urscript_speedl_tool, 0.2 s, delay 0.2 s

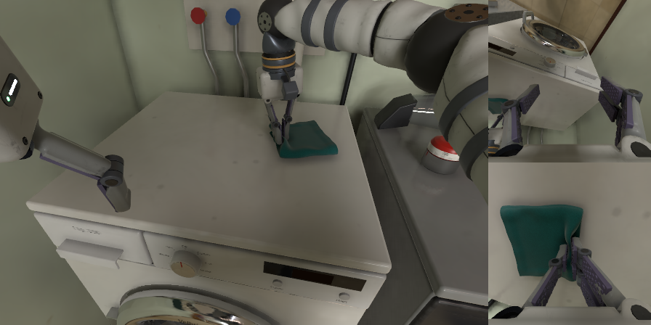R 84 286 509, 12 99 2, -98 12 -15, 6. L -162 156 149, -8 94 33, -97 0 -23, 99. Camera 1167, 0 59 81, 100 0 0

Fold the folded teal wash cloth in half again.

speedl(in_tool([0.002, -0.003, 0.000, 0.00, 0.00, 0.00]), a=5) # right
rq_move(245) # right
speedl(in_tool([0.000, 0.000, 0.000, 0.00, 0.00, 0.00]), a=5) # left
rq_move(45) # left
